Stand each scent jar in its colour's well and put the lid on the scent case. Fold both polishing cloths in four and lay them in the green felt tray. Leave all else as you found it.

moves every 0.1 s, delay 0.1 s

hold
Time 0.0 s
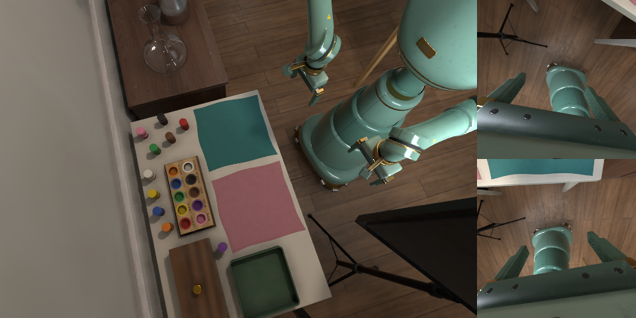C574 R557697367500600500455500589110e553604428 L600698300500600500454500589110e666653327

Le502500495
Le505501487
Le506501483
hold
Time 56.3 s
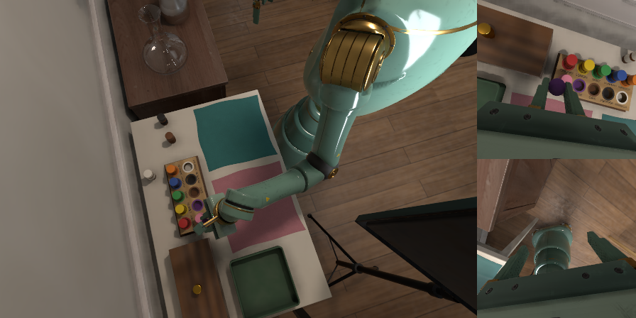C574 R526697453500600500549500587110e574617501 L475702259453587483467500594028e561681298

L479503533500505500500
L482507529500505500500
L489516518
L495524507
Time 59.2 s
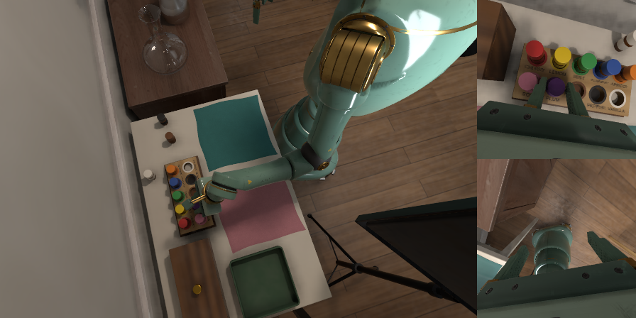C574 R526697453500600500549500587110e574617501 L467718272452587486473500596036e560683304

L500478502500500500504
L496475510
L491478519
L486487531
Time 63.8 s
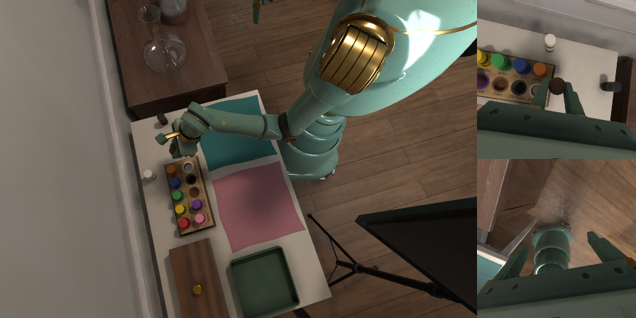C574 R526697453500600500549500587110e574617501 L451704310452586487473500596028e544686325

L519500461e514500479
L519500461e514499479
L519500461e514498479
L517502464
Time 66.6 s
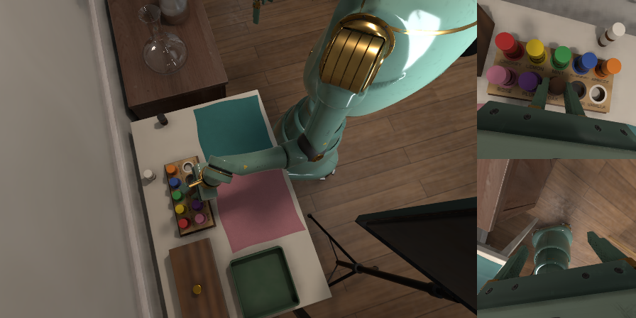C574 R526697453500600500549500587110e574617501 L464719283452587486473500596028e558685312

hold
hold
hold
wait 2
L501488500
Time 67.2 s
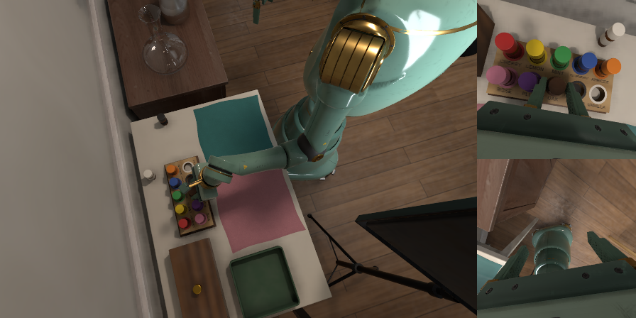C574 R526697453500600500549500587110e574617501 L464719283452586486473500596036e558685312

L500478502
L496475509
L491478518500500500505
L486487530
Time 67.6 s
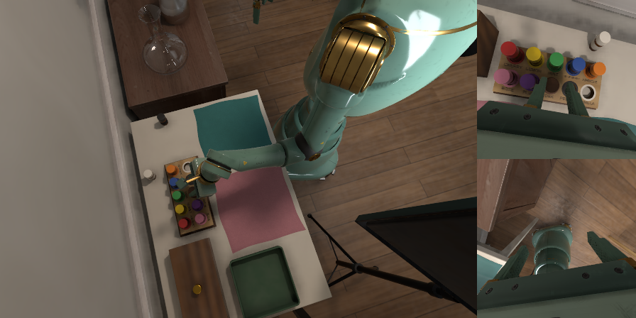C574 R526697453500600500549500587110e574617501 L462709287451586487473500596039e554686314

L482496538
L480500542
L480501542
L481501543
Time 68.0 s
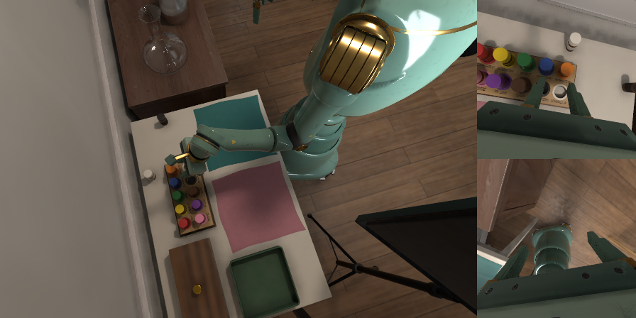C574 R526697453500600500549500587110e574617501 L454708305452586486473500596041e547686324

L481500542
L480500542500500500504
L480500542500500500503
L481500543
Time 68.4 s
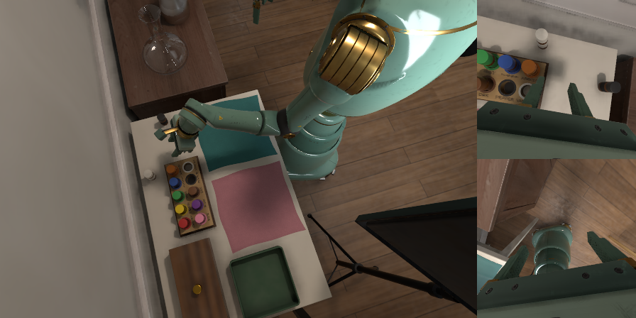C574 R526697453500600500549500587110e574617501 L445708323452586486473501596044e539685334

L481500542501500500500
L480500542
L480501542e482491516
L482503540e483491513
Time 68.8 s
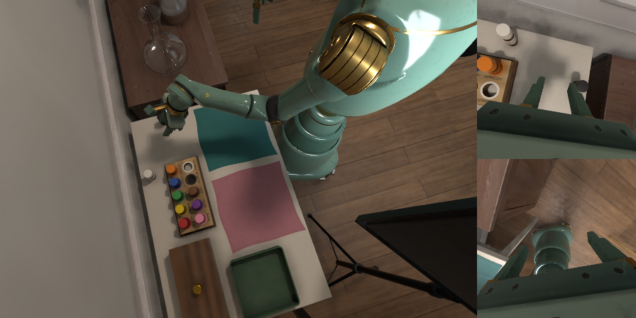C574 R526697453500600500549500587110e574617501 L436709342452587486473500596044e531681343

L484506535500500500505
L490516522
L497526509500500500497
L500526501
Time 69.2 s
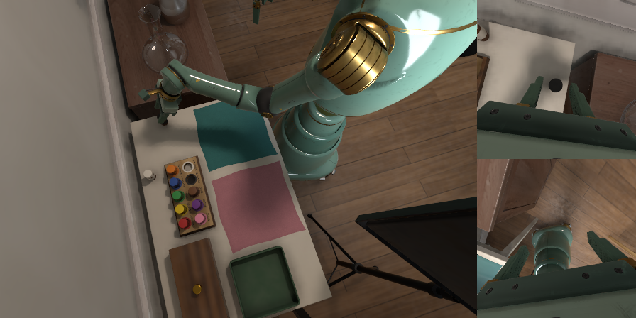C574 R526697453500600500549500587110e574617501 L431716353453587486472501596049e527679345

L501520499
L501511499
hold
hold
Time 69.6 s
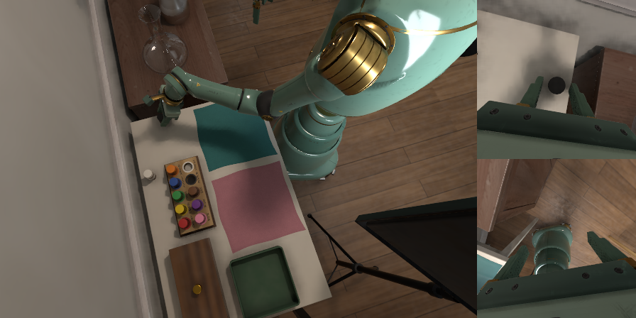C574 R526697453500600500549500587110e574617501 L431721352452587486473501596046e528680344

hold
L500499499500500501474
hold
L501500500
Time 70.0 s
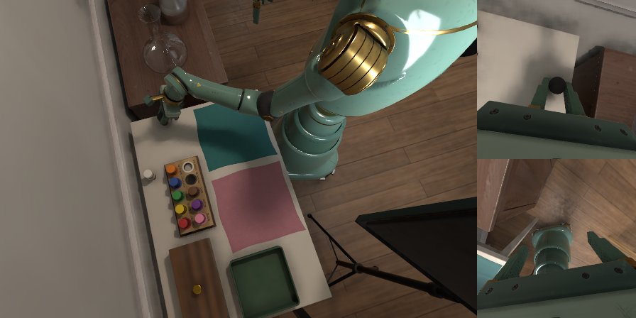C574 R526697453500600500549500587110e574617501 L431721352452586486473500596028e528680343

hold
L500500500501500500492
L500500500
hold
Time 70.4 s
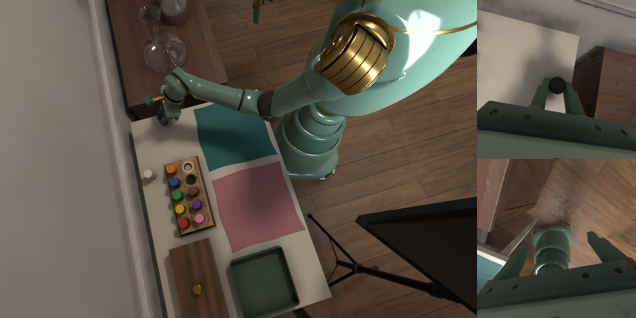C574 R526697453500600500549500587110e574617501 L431721352452586487473500596028e528680343

hold
L500489500
L500478500
L501468500
L502463498499500499500
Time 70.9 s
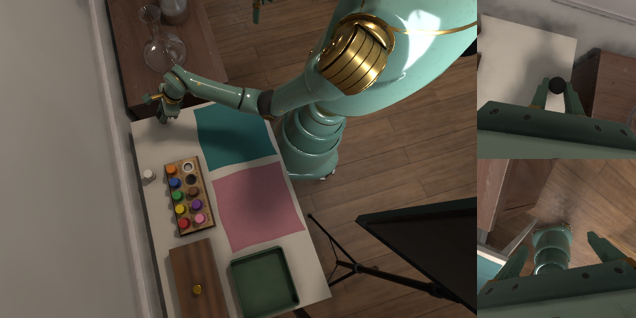C574 R526697453500600500549500587110e574617501 L431715352452586487473499596028e528679346

L506469488
L511481477e506504494
L516492468500500500500
L519497462
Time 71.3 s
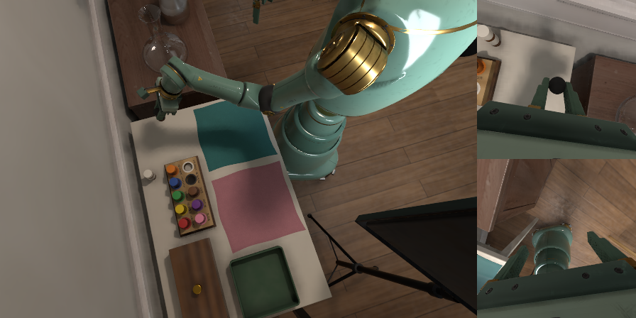C574 R526697453500600500549500587110e574617501 L435704346452587486473500596028e530680345

L520499461
L520500461
L520500461
L520500460
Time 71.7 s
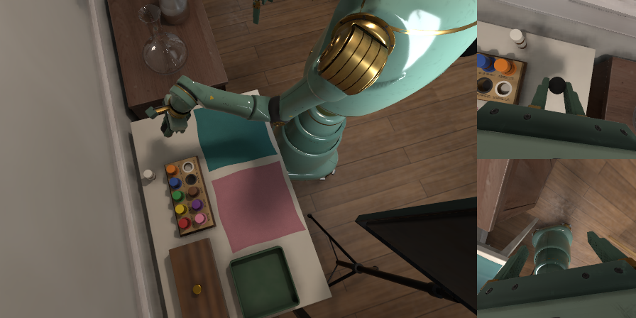C574 R526697453500600500549500587110e574617501 L443704329452587487473500596028e537684338

L520499461
L520499461e515504479
L520500461e515504477
L519500461
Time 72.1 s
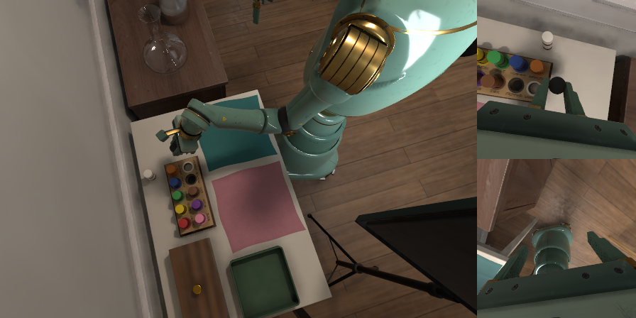C574 R526697453500600500549500587110e574617501 L452704312452587487473500596028e544686329

L519501463
L518503465
L513511475
L507519487
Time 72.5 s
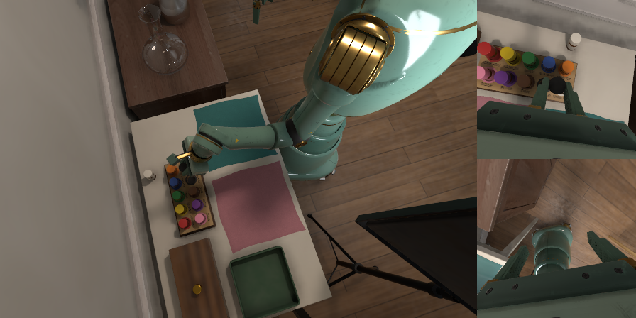C574 R526697453500600500549500587110e574617501 L460705296452587487473500596028e550687322

L502520495
L501517499
L501510500
hold
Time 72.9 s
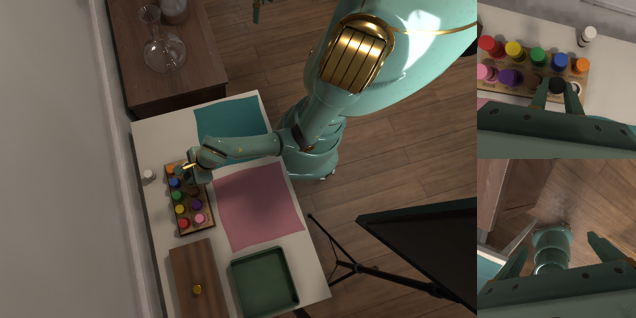C574 R526697453500600500549500587110e574617501 L461713294452587486473500596028e554687320

hold
L500501502
L500502502
L500504501
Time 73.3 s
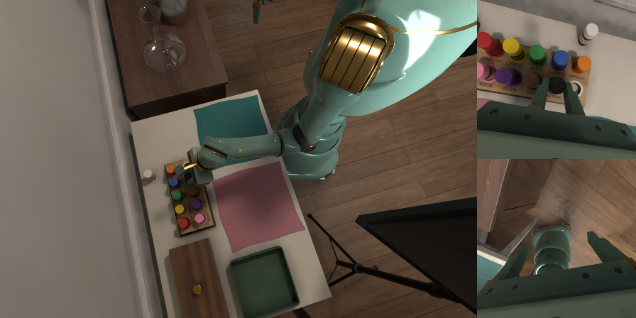C574 R526697453500600500549500587110e574617501 L461714295452587486473500596028e554687320

L500506500
L501507500
L501507500
L501506500
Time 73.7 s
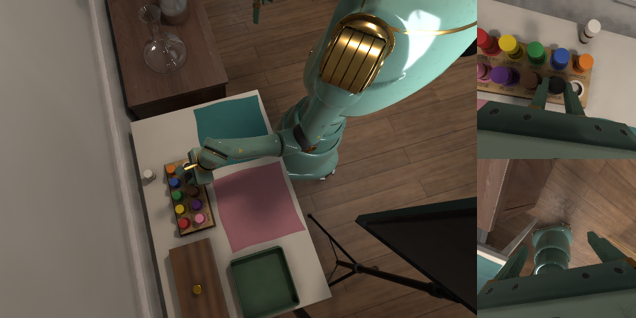C574 R526697453500600500549500587110e574617501 L461717295452587486473500596028e555687320

L500504500
L500502500
hold
hold
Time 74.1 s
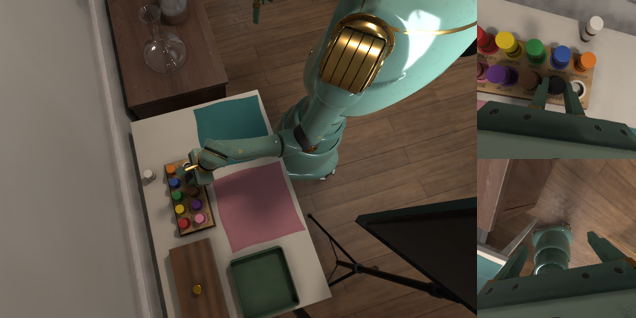C574 R526697453500600500549500587110e574617501 L461718295452587486473500596028e555687320

L500499500500500500514
L500500500500500500508
hold
hold
hold
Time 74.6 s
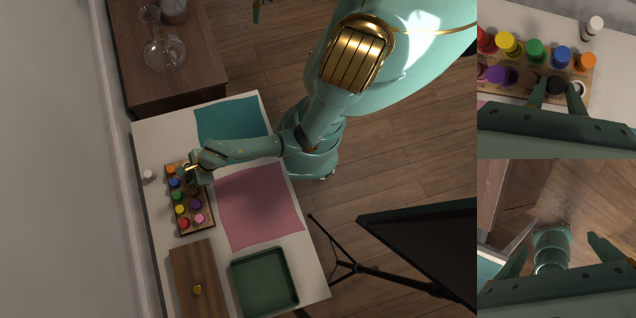C574 R526697453500600500549500587110e574617501 L461718295452587486473500596036e555687320

hold
L501489500
L500479500
L495473500
L488473501500500500504
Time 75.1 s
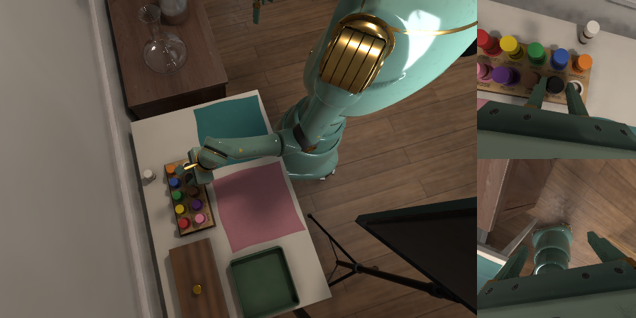C574 R526697453500600500549500587110e574617501 L461713295452587486473500596036e552687321

L475483503
L464494503
L459499504
L458500505500500500505
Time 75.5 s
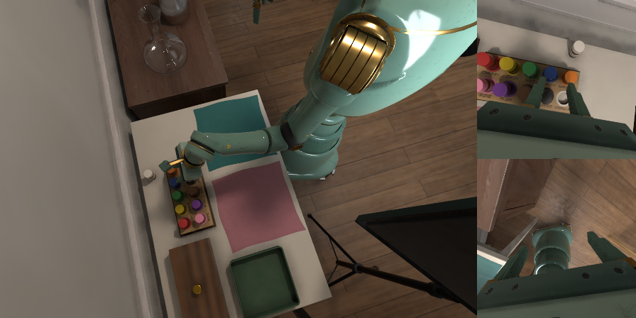C574 R526697453500600500549500587110e574617501 L448707296452587487473500596040e538684320

L458501505
L459502504
L464506504
L471513503
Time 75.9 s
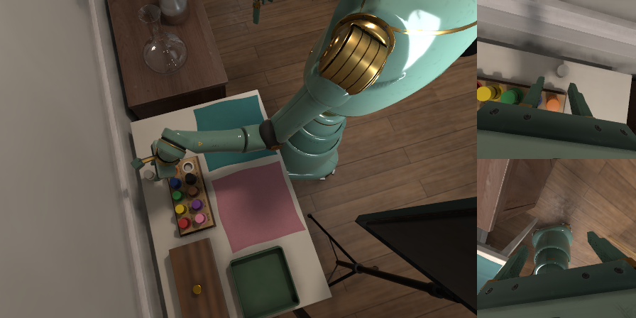C574 R526697453500600500549500587110e574617501 L430708298453587486473500596045e523678319

L484521502
L495527501500500501504
L500525500
L501519500500500501497
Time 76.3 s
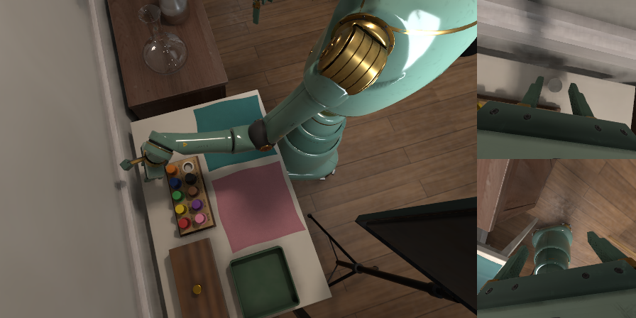C574 R526697453500600500549500587110e574617501 L424717299453587486473500596049e521677317

L501511500
hold
L501500500
L501500500500500500474
